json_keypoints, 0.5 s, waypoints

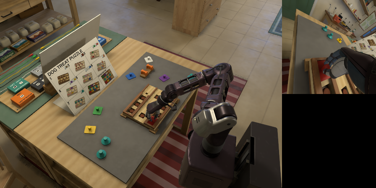R 307 -306 70, 1 4 -100, 86 52 3, 10, tips 13 27 104, 21 49 105, 5 50 105, -9 36 47, -18 35 43. Base. Camera 115 467 1120, 22 -65 -73, -95 -32 0
{"arm": {"points": [306.0, -311.2, 189.9, 294.1, -314.1, 69.6, 320.1, -298.4, 70.5], "thumb": [12.6, 26.6, 104.5], "index": [21.1, 49.0, 105.3], "middle": [5.4, 50.0, 104.9], "ring": [-8.7, 36.0, 47.2], "little": [-18.3, 35.3, 43.0]}, "base": [0.0, 0.0, 0.000]}

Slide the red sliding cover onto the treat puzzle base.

{"arm": {"points": [309.1, -311.1, 196.4, 292.2, -316.9, 75.8, 328.3, -295.0, 77.1], "thumb": [12.5, 18.9, 104.4], "index": [21.9, 58.0, 105.4], "middle": [5.4, 58.1, 104.8], "ring": [-8.0, 34.6, 47.7], "little": [-17.8, 34.4, 42.8]}, "base": [0.1, 0.0, 0.000]}
